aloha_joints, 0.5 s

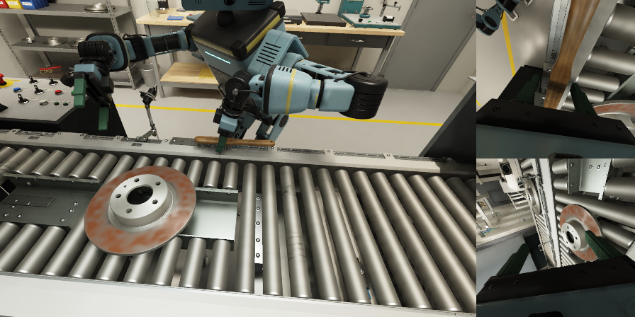R joints 117 7 -72 67 -97 43 -92, 677 132 1084, 44 76 -47, -24 -40 -88, 110. L joints -22 101 55 139 94 -71 13, 376 287 942, 19 -20 -96, 72 70 0, 61. Torso joints 379. Camera 723 757 1402, -50 -55 -68, -76 65 3
[-0.377, 1.764, 0.965, 2.431, 1.647, -1.248, 0.225, 0.56, 2.039, 0.121, -1.257, 1.163, -1.693, 0.756, -1.611, 1.00, 0.379]

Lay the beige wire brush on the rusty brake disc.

[-0.377, 1.764, 0.965, 2.430, 1.647, -1.248, 0.225, 0.43, 2.039, 0.121, -1.257, 1.163, -1.693, 0.756, -1.611, 1.00, 0.379]
